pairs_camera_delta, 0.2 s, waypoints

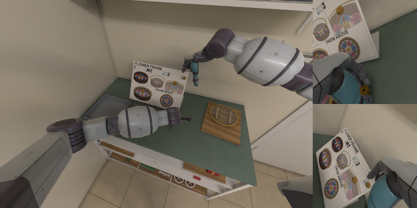R 191 -163 718, 0 67 74, -35 -69 63, 83, tips 21 -14 152, 22 125 154, 8 54 93. L 90 123 853, 0 67 74, 8 74 -67, 22, tips 21 -38 153, 34 -79 154, 9 -82 154. Base. Head -9 48. Camera 733, 0 -67 -74

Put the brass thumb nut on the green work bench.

R: position x=+0 y=+0 z=+0 thumb thumb_x=+0 thumb_y=+0 thumb_z=+0 index index_x=+0 index_y=+4 index_z=-2 middle middle_x=+0 middle_y=+0 middle_z=+0 | L: position x=+0 y=+0 z=+0 grip=+20 thumb thumb_x=+0 thumb_y=+12 thumb_z=+0 index index_x=+0 index_y=-11 index_z=+0 middle middle_x=+0 middle_y=-9 middle_z=+0
